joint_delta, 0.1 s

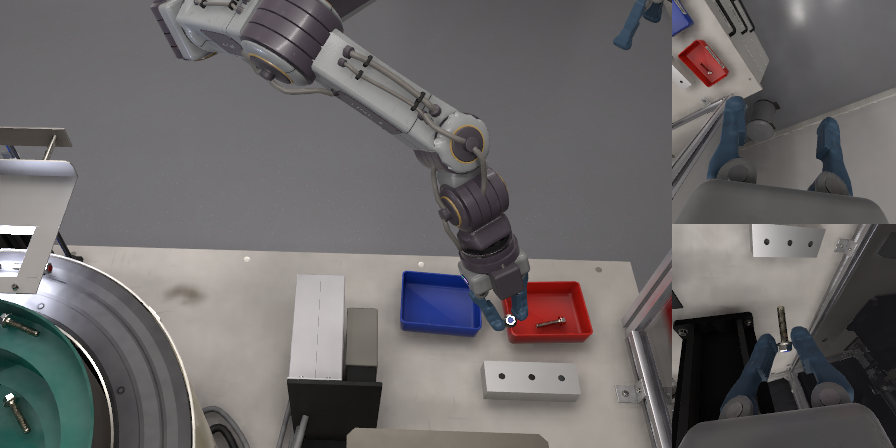R joints 121 11 28 77 30 -14 10, 568 -190 239, 48 -1 -88, 41 88 22, 15. L joints 149 1 -3 82 -1 -67 -2, 459 242 385, 0 0 -100, 0 100 0, 72. Torso joints 440. Base. Camera 698 -642 975, -42 44 -80, 72 69 0

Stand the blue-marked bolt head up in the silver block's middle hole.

R411414468436465590447485 L500501500500500500500500 B500500500
